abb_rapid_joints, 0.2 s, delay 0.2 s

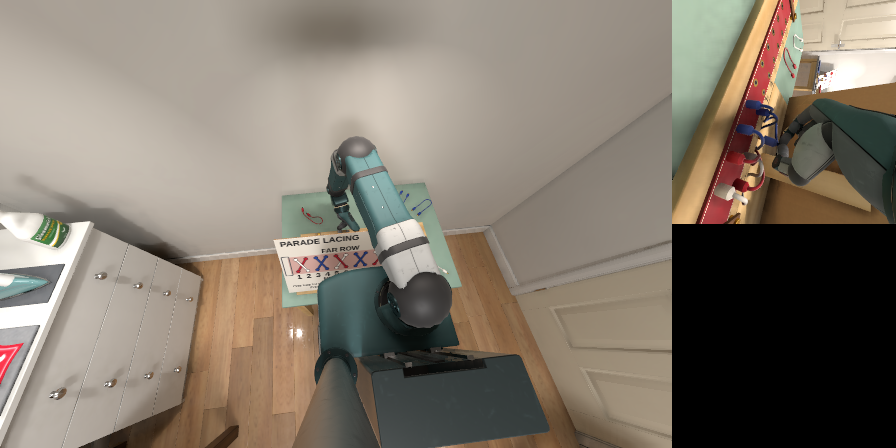R joints -13 78 83 75 121, 365 94 68, -58 39 -71, -56 -83 0, 0, tips 17 38 107, 19 51 108, 7 44 65. Torso joints 833. Base. Head -6 63. Camera 3 167 965, 45 -4 -89, -10 -100 0
MoveAbsJ [-13.3,78.2,82.5,74.5,121.4], vmax, fine, tool0;
g_MoveTo 0.0;
Set_thumb [16.6,37.5,106.5];
Set_index [19.3,50.9,108.4];
Set_middle [6.8,44.1,65.1];
Set_torso [833.4];
Set_base [0.0,0.0,0.0];
Set_head [-5.6,63.1];

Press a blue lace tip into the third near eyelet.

MoveAbsJ [-13.1,80.4,80.6,74.1,121.4], vmax, fine, tool0;
Set_thumb [17.5,41.6,104.5];
Set_index [20.1,46.7,105.4];
Set_middle [6.8,44.1,65.3];
